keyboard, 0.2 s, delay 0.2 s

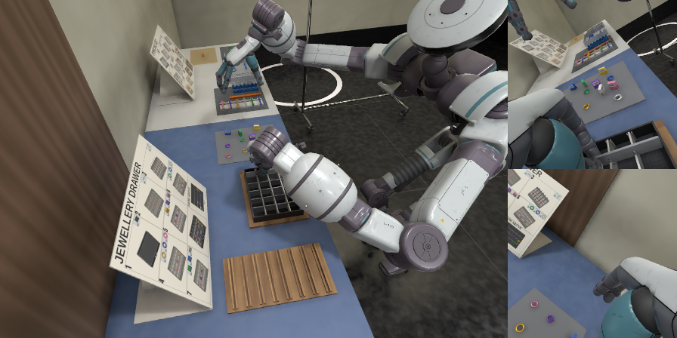R -72 508 1015, 0 100 0, -96 0 -28, 119, tips 21 -14 152, 30 130 154, 6 130 155. L -11 693 744, -1 100 9, 37 9 -92, 0, tips 22 -49 152, 25 -67 154, 9 -56 78. Base. Camera 742, -4 68 73, 100 5 0

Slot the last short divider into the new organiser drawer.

L> f3 w1
